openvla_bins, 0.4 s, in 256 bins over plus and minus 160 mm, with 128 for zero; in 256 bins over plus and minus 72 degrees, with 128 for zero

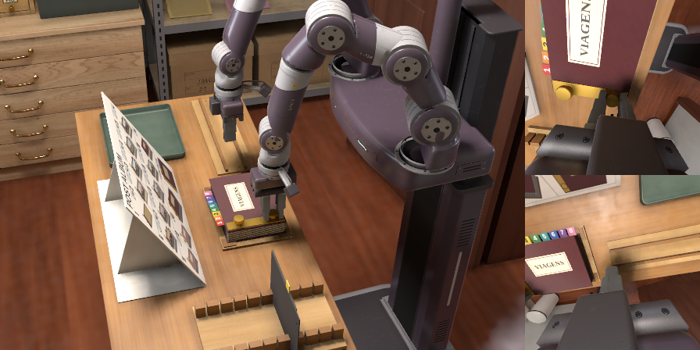R -82 -98 1949, -1 78 63, -27 -61 75, 0. L 23 85 1799, -1 78 63, 97 -16 21, 24. Base. Camera 2129, 2 -78 -63

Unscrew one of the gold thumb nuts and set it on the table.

128 128 128 128 128 128 1 128 128 127 129 62 75 43 128 128 128
